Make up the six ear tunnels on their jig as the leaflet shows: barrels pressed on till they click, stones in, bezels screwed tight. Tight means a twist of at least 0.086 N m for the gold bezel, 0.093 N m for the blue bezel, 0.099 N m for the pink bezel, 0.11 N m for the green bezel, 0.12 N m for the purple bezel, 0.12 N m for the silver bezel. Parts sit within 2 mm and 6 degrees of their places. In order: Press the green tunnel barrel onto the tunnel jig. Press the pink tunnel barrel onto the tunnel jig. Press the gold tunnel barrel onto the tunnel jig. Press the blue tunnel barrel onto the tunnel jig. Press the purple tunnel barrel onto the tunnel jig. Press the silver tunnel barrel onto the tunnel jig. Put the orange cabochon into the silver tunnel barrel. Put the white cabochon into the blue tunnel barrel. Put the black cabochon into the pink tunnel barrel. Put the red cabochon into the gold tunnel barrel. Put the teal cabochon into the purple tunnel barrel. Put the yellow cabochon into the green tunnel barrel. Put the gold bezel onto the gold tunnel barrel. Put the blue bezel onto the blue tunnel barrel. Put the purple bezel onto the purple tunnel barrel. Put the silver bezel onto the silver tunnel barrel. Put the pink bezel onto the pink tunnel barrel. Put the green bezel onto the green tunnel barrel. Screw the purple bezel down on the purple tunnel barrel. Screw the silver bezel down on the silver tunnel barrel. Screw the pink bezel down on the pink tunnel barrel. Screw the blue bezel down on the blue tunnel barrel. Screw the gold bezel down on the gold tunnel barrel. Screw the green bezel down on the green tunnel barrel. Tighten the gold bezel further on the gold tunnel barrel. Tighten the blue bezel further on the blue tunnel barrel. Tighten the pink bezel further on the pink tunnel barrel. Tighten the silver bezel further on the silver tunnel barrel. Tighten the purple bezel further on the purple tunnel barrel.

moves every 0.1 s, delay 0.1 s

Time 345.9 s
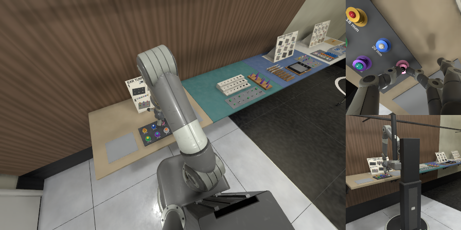C554 R477703377501600504528496596008t500485672i530594676m500516675r470599675e487549326

hold
hold
R500510498i500501500r500500499
R500507498t500506498i500508496m500483493r500507496
R500506498t500495502i500517491m500499499r500518488
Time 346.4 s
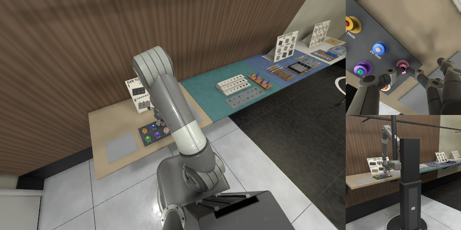C554 R477703376502600504538496593008t500485672i530594676m500516676r470599675e485549324

R500504498t500487504i500522487m500510502r500521486
R500501498t500485504i500520487m500512503r500519486
R500498498t500483505i500515488m500514503
R500497498t500484504m500506501
R500494499t500493501m500503500
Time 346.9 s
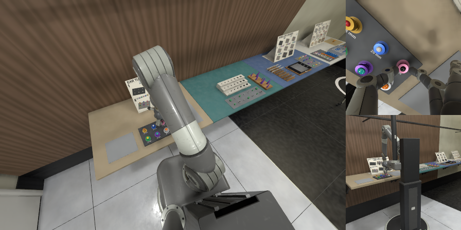C555 R477702376502600504538496592029t500474675i530620661m500526678r470623658e486548323

R503492495500498500500t500498500m500502500
R506492489500495500500
R512494477500491500500i500501500
R517498467500486500500
R517504467500486500500
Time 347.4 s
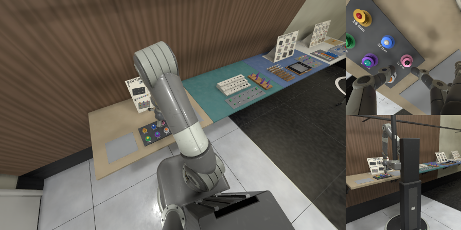C555 R480699370502600504531496595040t500467676i530625657m500530678r470625657e489543319

R514509473499489500500
R509513484499493500500
R504513493
R501508497
hold
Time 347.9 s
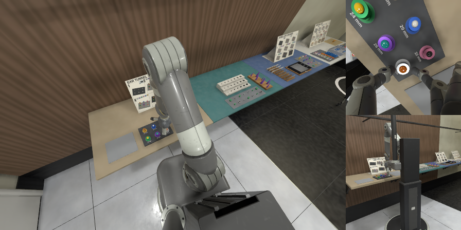C555 R486703358501600504513496599040t500467676i530625657m500530678r470625657e494542321

R500500500
Rt500505500m500495500
Rt500506500
Rt500506500m500495500
Rt500506500m500499500
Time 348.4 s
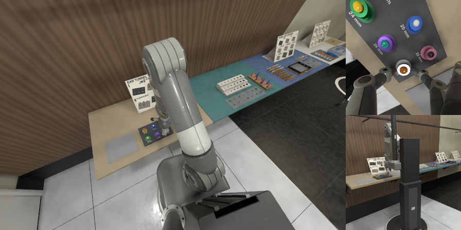C555 R486704358501600504513496599034t500470676i530625657m500528678r470625657e494542321

Rt500502499m500497499
Rt500509497i500498502m500485495r500498502
Rt500517493i500494505m500472489r500495505
Rt500522491i500492507m500465485r500491508
Ri500492507r500491507
Ri500492506m500469487r500492506
Rt500513495i500492506m500477490r500492506
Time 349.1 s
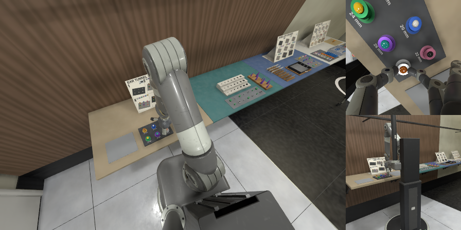C554 R486703358501600504514496599016t500480673i530618663m500519676r470617664e494542321

Rt500511496i500493505m500477490r500492505
Rt500512496i500493505m500476489r500493505
Rt500512495i500495503m500475488
Rr500495503
Ri500499500r500499500
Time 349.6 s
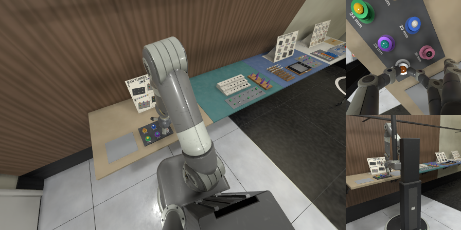C555 R486703358500600504514496599013t500483672i530607671m500518676r470607671e494542321

R500506498i500497501
R500507498500503500500i500496502r500499500
R500509499500509500500i500494503r500495502
R500511499499515500500i500494503r500494503
R500511498499524499500r500494503
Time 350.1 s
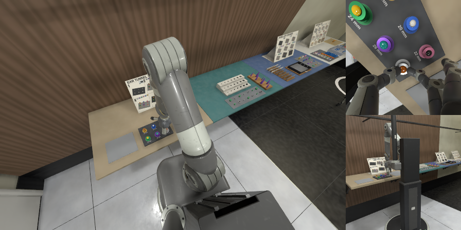C554 R486703359500600504520496598013t500482672i530602673m500518676r470603673e493542321

R500512498500533499500i500495502r500494503
R500512498500540499500
R500512498500544499500
R500512498500544499500
R500512498500541499500
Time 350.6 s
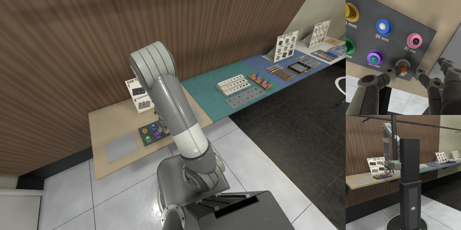C554 R486703359502600503574496567013t500483672i530595676m500519675r470595676e485544317

R500512499500532499500
R500512499499521499500
R500512499499511499500
hold
R499511498500502499500
